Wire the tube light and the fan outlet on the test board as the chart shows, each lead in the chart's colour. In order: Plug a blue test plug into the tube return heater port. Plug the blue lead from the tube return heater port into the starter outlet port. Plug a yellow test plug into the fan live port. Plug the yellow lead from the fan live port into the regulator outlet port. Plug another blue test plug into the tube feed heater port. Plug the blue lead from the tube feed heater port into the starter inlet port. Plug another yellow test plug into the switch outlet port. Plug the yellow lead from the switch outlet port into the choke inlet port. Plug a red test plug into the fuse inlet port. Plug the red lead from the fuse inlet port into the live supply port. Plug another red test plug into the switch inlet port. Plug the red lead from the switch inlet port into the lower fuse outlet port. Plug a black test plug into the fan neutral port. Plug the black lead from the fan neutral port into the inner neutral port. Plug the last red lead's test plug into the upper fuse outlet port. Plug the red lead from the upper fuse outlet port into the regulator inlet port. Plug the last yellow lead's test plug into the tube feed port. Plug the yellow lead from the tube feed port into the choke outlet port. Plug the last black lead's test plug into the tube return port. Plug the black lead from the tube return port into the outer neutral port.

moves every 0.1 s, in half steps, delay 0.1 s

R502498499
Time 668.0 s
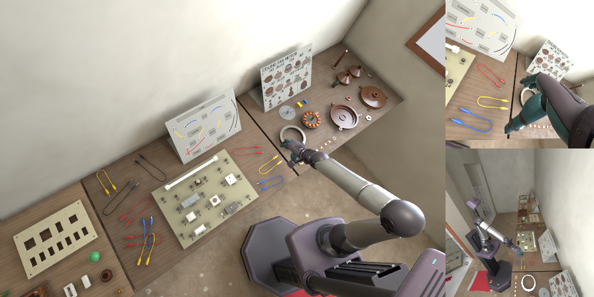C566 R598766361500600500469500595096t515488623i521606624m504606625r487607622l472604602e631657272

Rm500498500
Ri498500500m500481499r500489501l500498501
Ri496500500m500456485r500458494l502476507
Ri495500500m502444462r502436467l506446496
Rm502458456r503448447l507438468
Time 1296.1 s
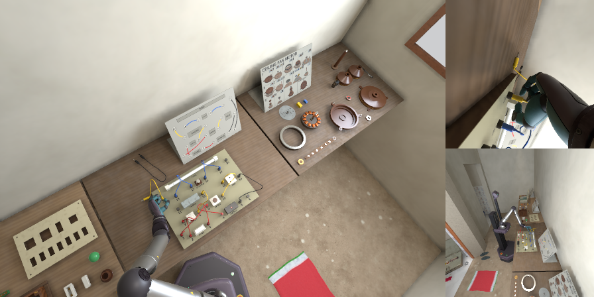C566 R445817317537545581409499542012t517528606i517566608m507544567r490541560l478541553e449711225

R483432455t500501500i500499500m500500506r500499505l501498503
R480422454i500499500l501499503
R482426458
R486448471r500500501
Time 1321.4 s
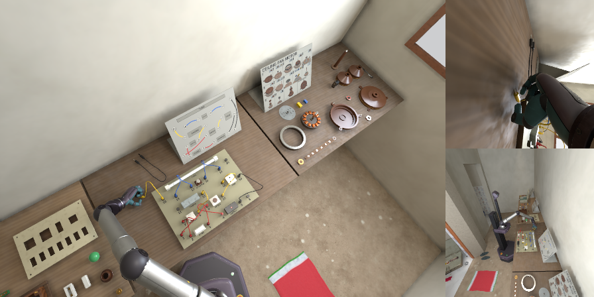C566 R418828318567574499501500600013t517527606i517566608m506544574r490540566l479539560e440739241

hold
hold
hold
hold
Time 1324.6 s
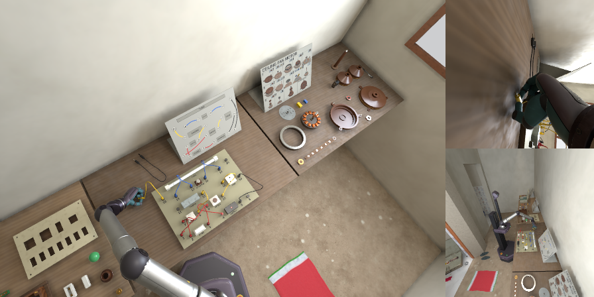C566 R418829318567574499501500600003t517531606i519554608m506544568r490540561l479540555e440739241

R489494485500498500500m500500497r500501498l500501498
R485492480t500501499m500501498
R482494479503498501500i500498499m500500499r500502499
R483496477m500500501r500501500
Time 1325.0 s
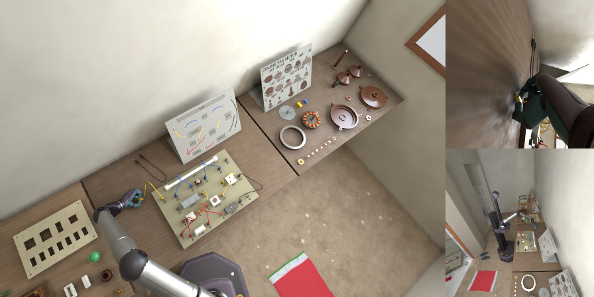C566 R416829316567574500500500600003t517531606i519555608m506544565r490541559l479541553e439739239

R484500478t500500499i500497498m500500502r500501501l500500501
R488502481500500500500m500500502
R490504487
R493504490
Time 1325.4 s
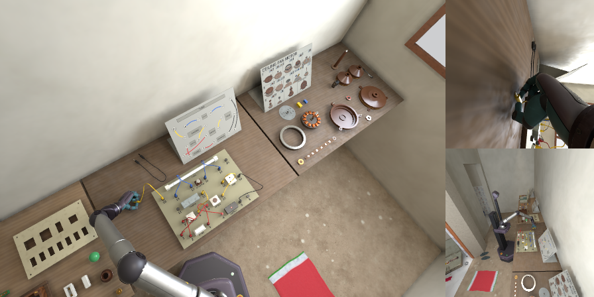C566 R413829313567574501500499600003t517531606i519554607m506544567r490542560l478541554e438739238

hold
hold
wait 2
R502500499499500503500
R502498499499500509500t500501500i500498500m500500501r500499501
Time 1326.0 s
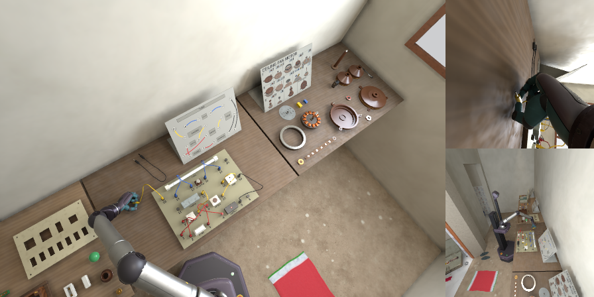C566 R412829312567574500500499600003t517531606i519554607m506544567r490542560l478541554e438740238

R502498499500500515500
R504498498499500524500l500499501
R504500498500500530500i500499499m500500501r500500501
R504498498500500535500l501500501
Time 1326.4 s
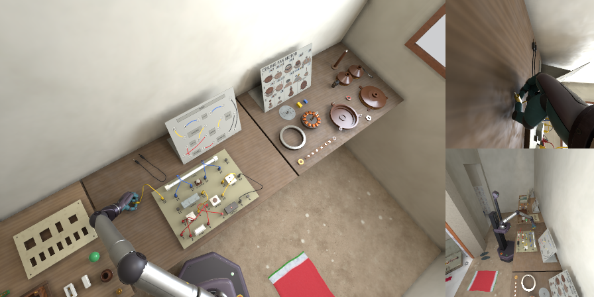C566 R412830312560580500500500600003t517531606i519554608m506544568r490541560l478540555e441734238

R504498498500500535500m500500502r500500501l501500501
R504498498500500535500r500500501
R504498498500500535500i500499500l500500501
R504498498500500535500m500500501r500500501
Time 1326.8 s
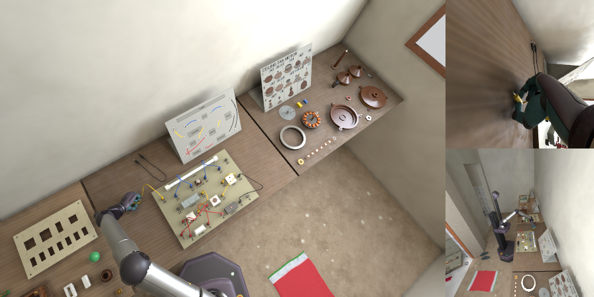C566 R412830312543590500500500600003t517531606i519555607m507544570r490541562l479540556e445725238

R504498498500500535500l500500501
R504500500500500535500
R504500500499500533500i500498500
R504500500500500530500m500500501
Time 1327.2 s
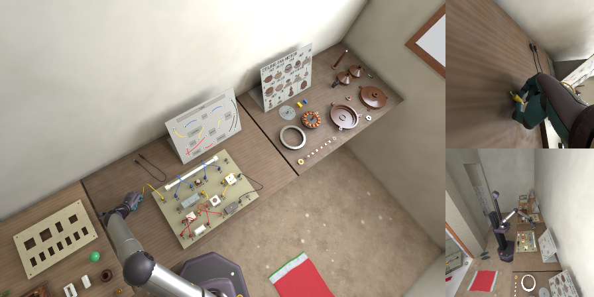C566 R411830312526596500500500600003t517531606i519555608m507544570r490541562l479540557e449720238

R504500498499500524500
R504500498499500518500
R504498498498500512500
R504498498501500506500
